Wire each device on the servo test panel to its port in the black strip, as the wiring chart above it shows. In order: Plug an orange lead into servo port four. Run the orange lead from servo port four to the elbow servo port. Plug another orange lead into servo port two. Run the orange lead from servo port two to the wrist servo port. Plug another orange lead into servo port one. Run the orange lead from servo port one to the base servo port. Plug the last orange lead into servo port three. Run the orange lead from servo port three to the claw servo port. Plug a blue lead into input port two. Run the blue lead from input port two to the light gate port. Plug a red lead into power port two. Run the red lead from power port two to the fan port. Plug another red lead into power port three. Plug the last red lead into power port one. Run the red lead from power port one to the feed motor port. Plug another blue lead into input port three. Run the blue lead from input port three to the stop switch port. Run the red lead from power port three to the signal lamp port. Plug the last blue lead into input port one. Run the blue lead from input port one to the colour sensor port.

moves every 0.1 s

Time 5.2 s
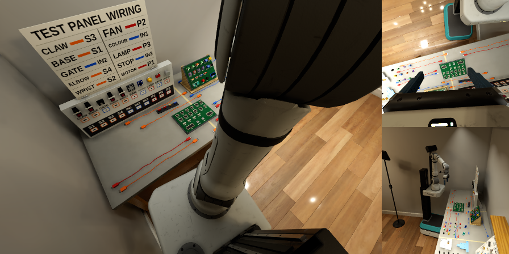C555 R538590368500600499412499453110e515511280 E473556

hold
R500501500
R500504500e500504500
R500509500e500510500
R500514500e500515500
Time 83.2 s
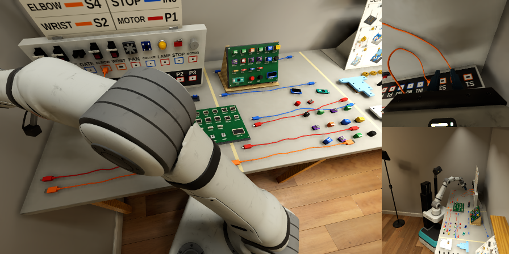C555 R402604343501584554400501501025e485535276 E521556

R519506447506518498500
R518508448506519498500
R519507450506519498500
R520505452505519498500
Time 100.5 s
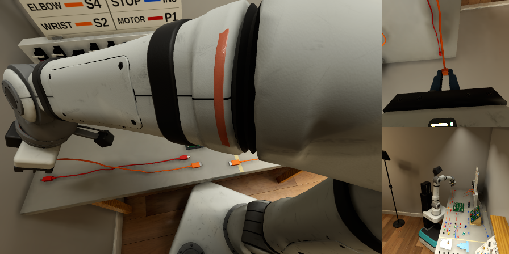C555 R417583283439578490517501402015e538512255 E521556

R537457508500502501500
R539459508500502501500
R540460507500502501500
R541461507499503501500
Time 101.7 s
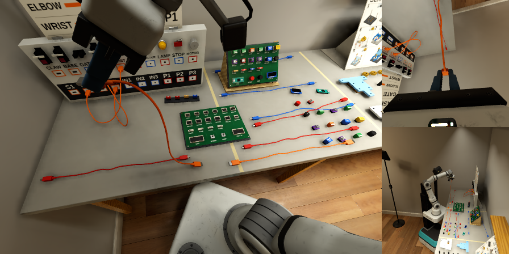C555 R467534292433574496505499400015e567517228 E521556

R526469504
R515481503
hold
hold
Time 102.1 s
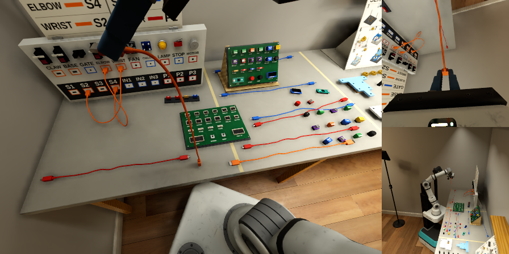C555 R476524294432573497504500400015e564517225 E521556

hold
hold
R500500500
hold
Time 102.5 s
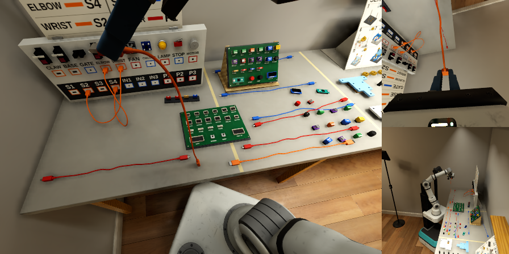C555 R476524294432573497504500400015e564517225 E521556

R498495502500501500500
R492483508500502501500
R487472514500502502500
R486471517500502502500
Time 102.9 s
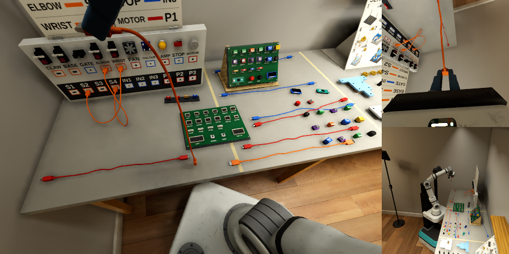C555 R473518296431572498502500400015e562516229 E521556

R487475517500503502500
R487481516
R485487517500502502500
R481497517500502502500
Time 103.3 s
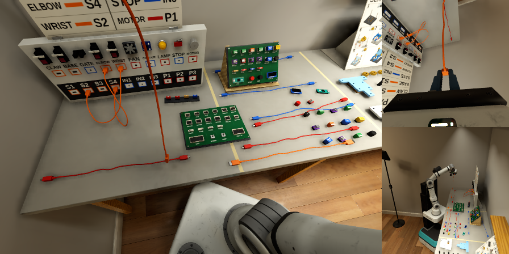C555 R467509303430571500499500400015e556513238 E521556

R478505518500503502500
R474513519501503502500
R473520520501503502500
R473526519
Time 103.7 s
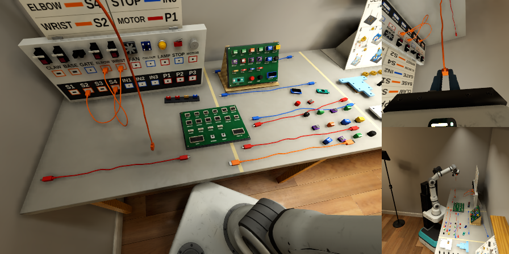C555 R457514311428569504495500400015e553512243 E521556

R471528517500503501500
R464526510500503500500
R456523503500504499500
R450519498500504498500
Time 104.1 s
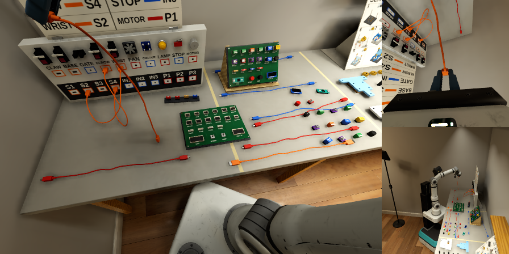C555 R443525315429570507491500400015e548512250 E521556

R447518496500505498500
R447518495499505498500
R447519495499505498500
R447520496499505497500
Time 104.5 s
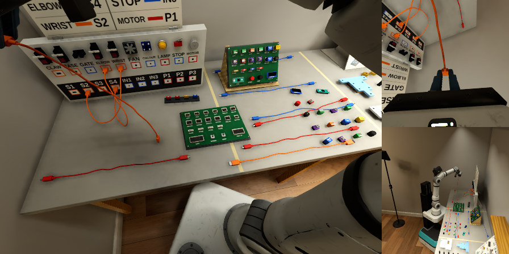C555 R421533314432573511484500401015e537512258 E521556

R447520496499506497500
R448522497499507497500
R450525500499507497500
R453530505499509497500
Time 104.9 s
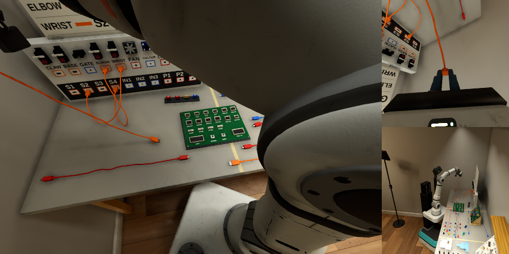C555 R400542313437576516475500403015e519516265 E521556

R457534511499512497500
R464539516499514498500
R472543521499516498500
R480545527499517498500
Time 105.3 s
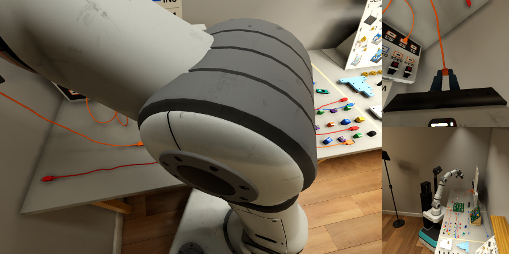C555 R386556317443579524460499408015e503522269 E521556

R487546530499518498500
R492546532499519499500
R496544532499519499500
R498543532500519499500
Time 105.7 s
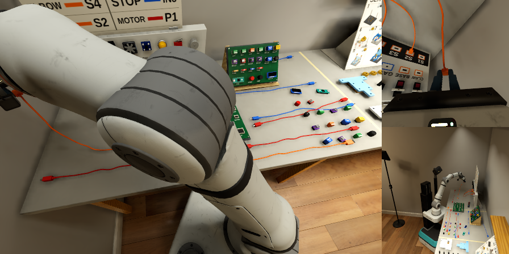C555 R380577331455581538435499424015e493529274 E521556

R500541531500520499500
R501538528500520500500
R502534526500520500500
R503530524501520501500
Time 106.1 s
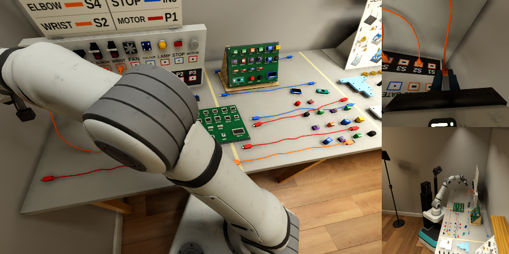C555 R381593343468581548416500445015e485536278 E521556

R503527522502520501500
R504525522502519501500
R504524523502518500500
R503522524502515500500
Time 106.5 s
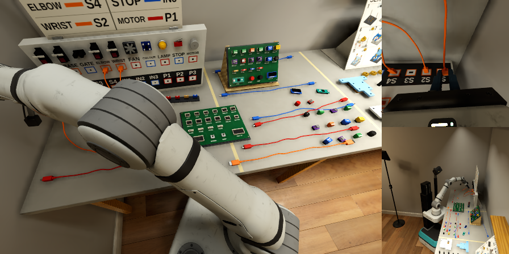C555 R382603353482580557405500470015e477544282 E521556

R501519523502511500500
R500513519501507500500
R499508513
hold
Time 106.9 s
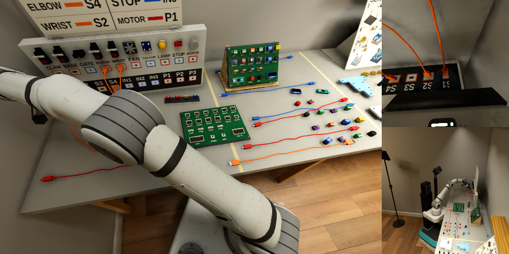C555 R382609360489579560402500481015e473552286 E521556

hold
R500500500
hold
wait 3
R499501502500501500500
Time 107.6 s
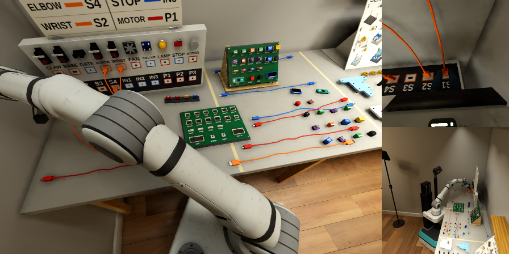C555 R382610361489579560402500481015e472552287 E521556

R499502504
R499503506
R499501506
R499501506
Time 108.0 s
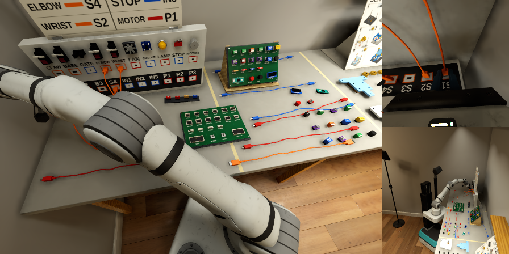C555 R381610362489579560402500482015e471554288 E521556

R499501506
R500500506500500500500
R499500507
R499500509
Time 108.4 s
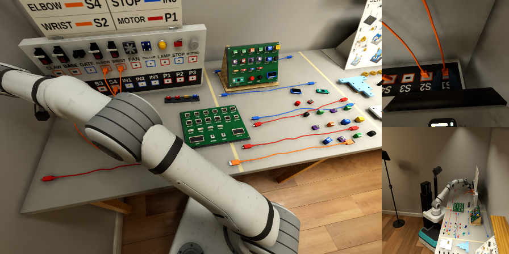C555 R381611364489580559402501482015e471556289 E521556

R498501510
R498501511
R498501511
R498500510
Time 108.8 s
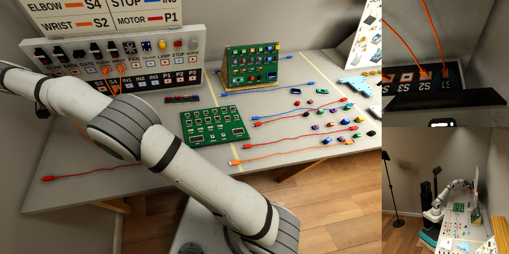C555 R381611366490580559402501482015e470557291 E521556

R500501501500500500500
hold
R500501501502500501500
R500501502501500500500
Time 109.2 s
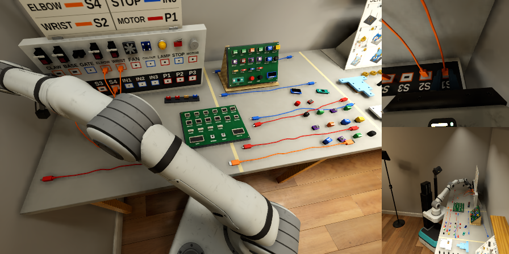C555 R381611366489580559402500482015e470557290 E521556

hold
hold
R500500500
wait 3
R500500500500500500510
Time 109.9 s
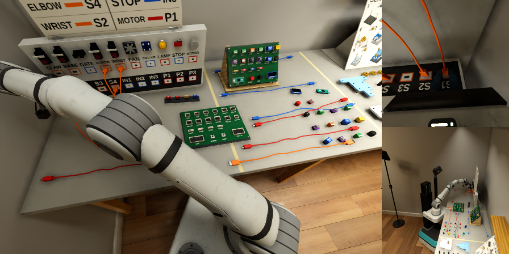C555 R381611365489580560402501482015e470556290 E521556

hold
hold
R500500500
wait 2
R501490493
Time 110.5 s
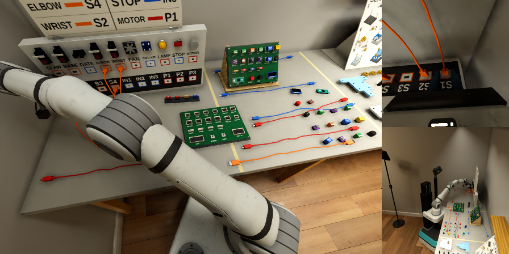C555 R381611365489580560402501482025e470557290 E521556

R504480486501501500500
R510468476501505500500
R516464470500510500500
R520465468500515500500
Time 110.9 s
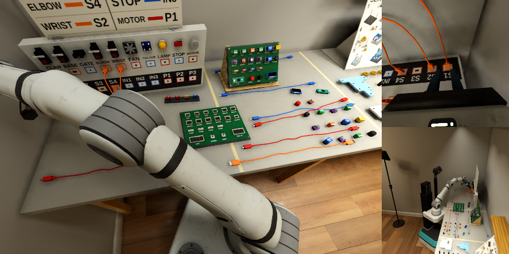C555 R385600357493579561401501488025e474549284 E521556

R523469470500518500500
R524475474500519500500
R524477476500519500500
R524480477499520500500
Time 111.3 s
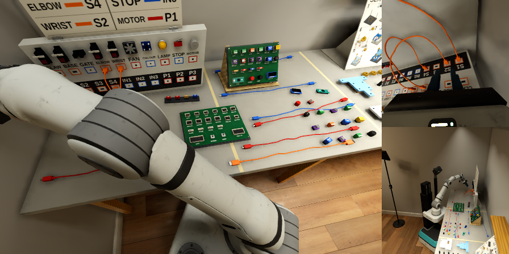C555 R394589346508579561401500513025e476544278 E521556

R524482477499520500500
R526484478500520500500
R526485478500520500500
R527488479500520500500
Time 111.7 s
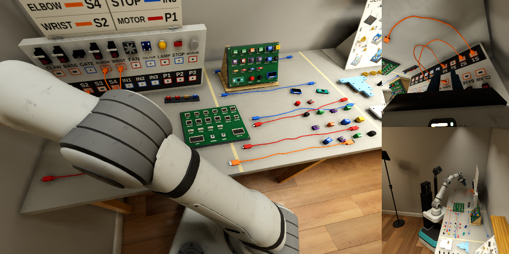C555 R404582337524579556408500540025e478541275 E521556

R527490480500519500500
R529492480500519499500
R529495480499519499500
R529499481499520500500
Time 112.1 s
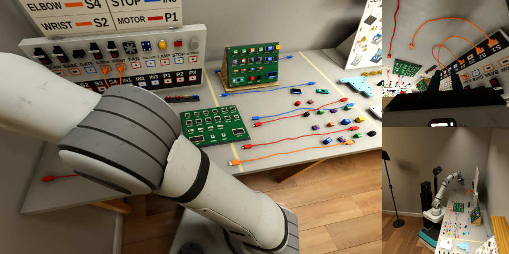C555 R416578328539579548422500563025e482537273 E521556

R529501482500520500500
R527506483500520499500
R526510483500519499500
R525515484500519500500
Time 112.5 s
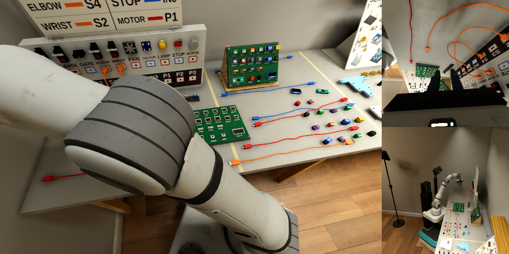C555 R426580322549579537440500580025e486533272 E521556

R525519485500519500500
R523524486499519500500
R522529486499519500500
R521535486500519500500
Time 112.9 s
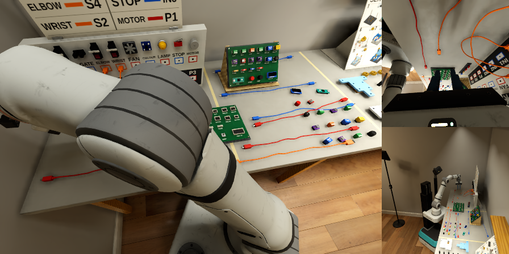C555 R436588316558579522464500593025e489531272 E521556

R519540487500518499500
R513536491500513500500
R507527496500507500500
R503514498
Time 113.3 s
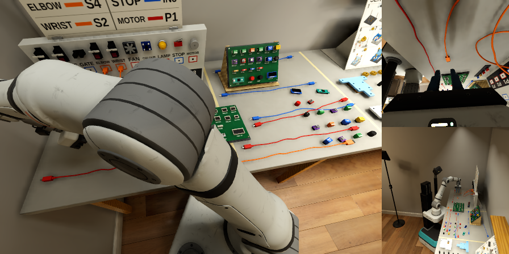C555 R443603311561578510485500599025e490531274 E521556

hold
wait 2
R500500500
hold
hold
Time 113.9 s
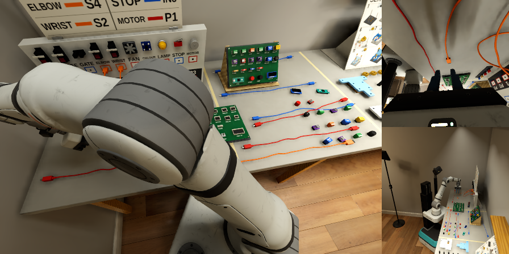C555 R443606311562578509486500599025e490531274 E521556

R510508505499497500500
R521517509499494501500
R528523512500492501500
R526525511500493501500
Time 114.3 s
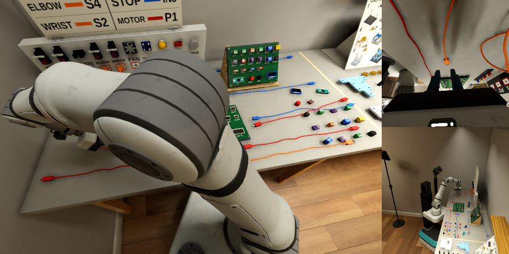C555 R450611314560579513479500598025e493529274 E521556

R518528508500495500500
R509528504500497500500
R502522501
R500513500
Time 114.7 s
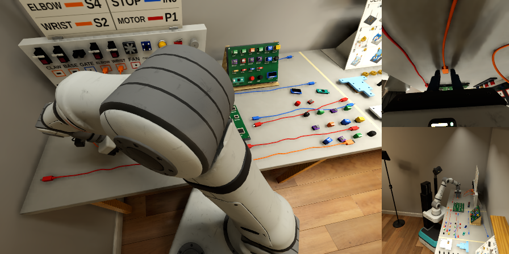C555 R455621316560579516474500597025e494529275 E521556

R500505500
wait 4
R500502500500500500475
hold
hold
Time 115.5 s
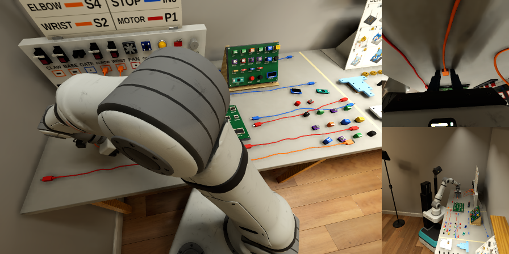C555 R455623316560579515474501597019e493529275 E521556

hold
hold
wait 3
R500489502500499501500
R498475502500498501500
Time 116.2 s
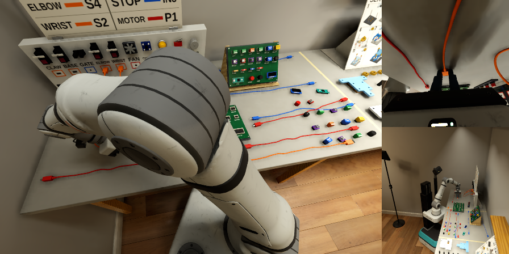C555 R455622316560579516473501596015e494529275 E521556

R496457502500493501500
R492450502500488500500
R489453503500484499500
R487462504501481499500
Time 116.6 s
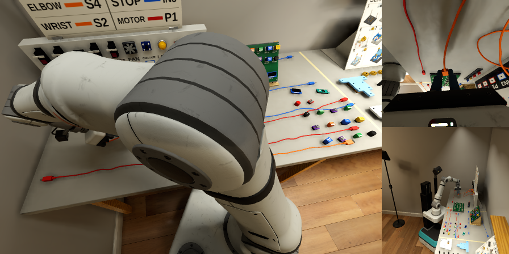C555 R453606317556579522462501593015e500524271 E521556

R486472505501480499500
R485477505500479500500
R483481507500480500500
R481482509500480500500
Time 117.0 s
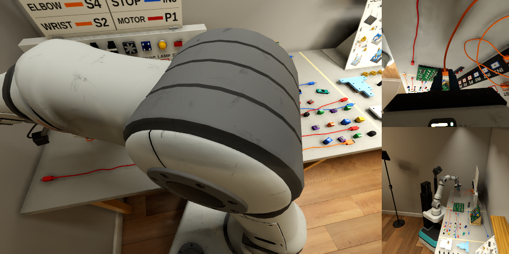C555 R446594319547579539435501576015e503522267 E521556

R477483511500480500500
R474484513500479500500
R469487516500479500500
R465488519501479500500
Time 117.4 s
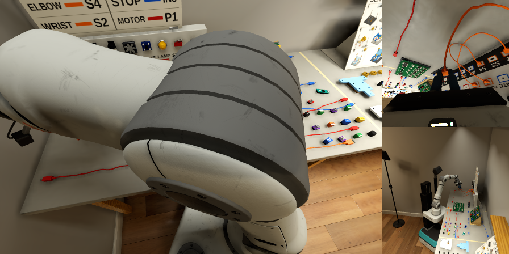C555 R435587325534579551416501554015e502522267 E521556

R462490522501480501500
R462492525500480501500
R462495528500479500500
R463497530501479500500
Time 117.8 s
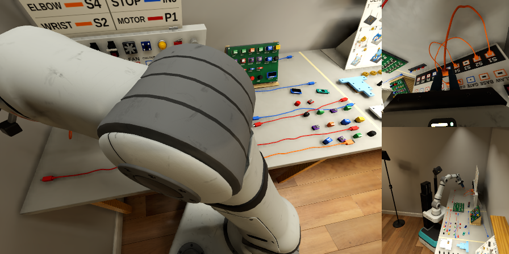C555 R419584334517579558404501527015e496526270 E521556

R464499531501479500500
R465500534500480501500
R466503538500480501500
R468505540500480500500
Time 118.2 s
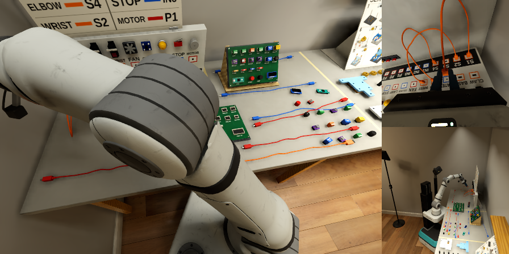C555 R405584348500579561400501499015e490532276 E521556

R473507538501484500500
R480508533501489501500
R488507525500494501500
R494505517
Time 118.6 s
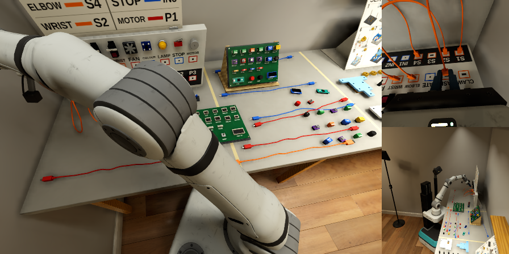C555 R396587361489579560402501482015e485538284 E521556

R498504509
hold
hold
hold
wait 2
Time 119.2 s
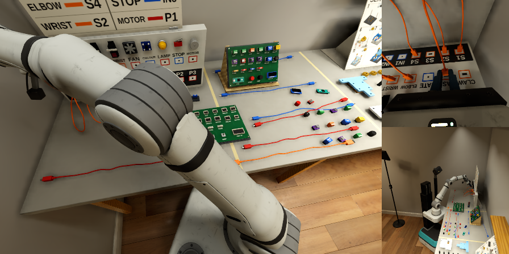C555 R395588364489579560402500481015e484539285 E521556

R499500502
R499501504
R499502505
R499501505
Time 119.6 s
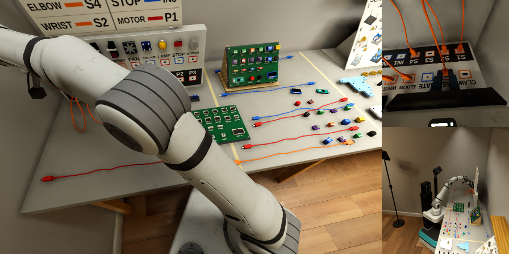C555 R395588365489579560402500481015e483540286 E521556

R498500506
R498500506
R499500507
R499500509
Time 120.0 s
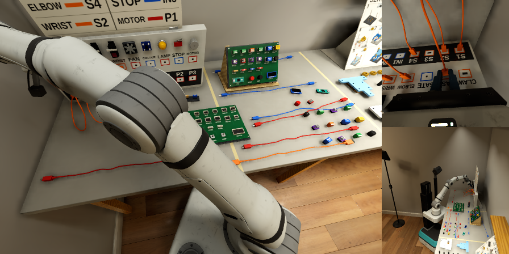C555 R394588367489580559402501482015e482542287 E521556

R498500510
R498500511
R498500512
R500500501500500500500
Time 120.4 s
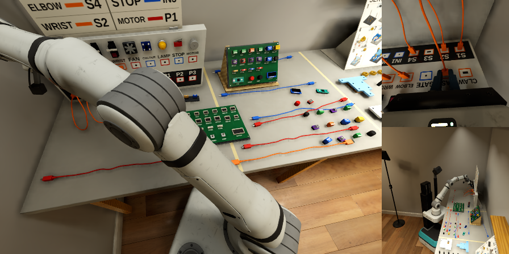C555 R394588368490580559402501482015e481543289 E521556

R500500501501500500500
hold
R500500501501500500500
hold
hold
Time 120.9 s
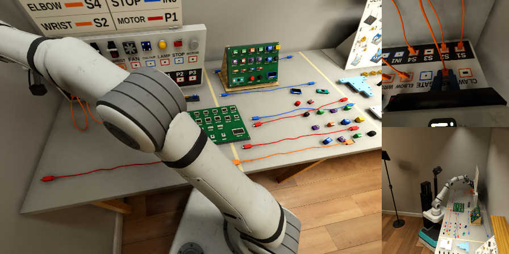C555 R394588368490580560402501481015e482543288 E521556

R500500501500500500510
R500500501501500500500
hold
hold
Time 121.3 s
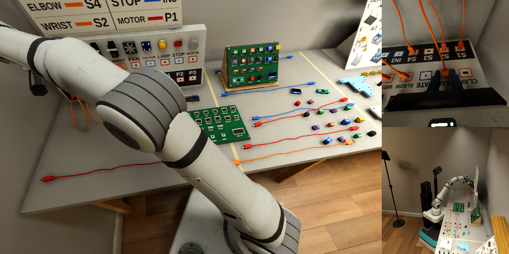C555 R394588368490579560402501481025e482543288 E521556

hold
hold
R502490492
R506482482500498500500
R516484467499494500500
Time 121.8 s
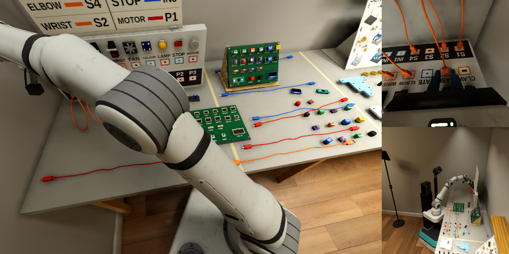C555 R395585365489579560402501481025e484540285 E521556

R526495457497489500500
R533507453496486500500
R535514454496485499500
R534520455496485498500
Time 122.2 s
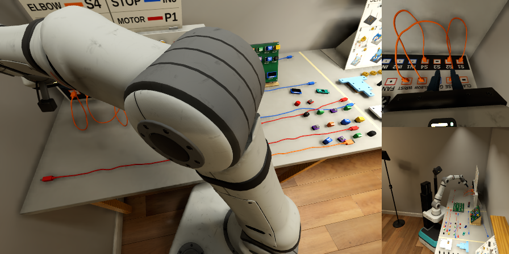C555 R405585349480581555406500466025e502524274 E521556

R535522456496484498500
R536523457496484498500
R536524458496484498500
R535525458496484498500
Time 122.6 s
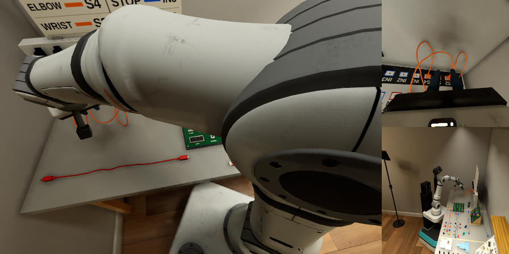C555 R422596329469584544418500443025e519516265 E521556

R535526459496484498500
R536525460496483497500
R538524460497483497500
R540522461497482497500
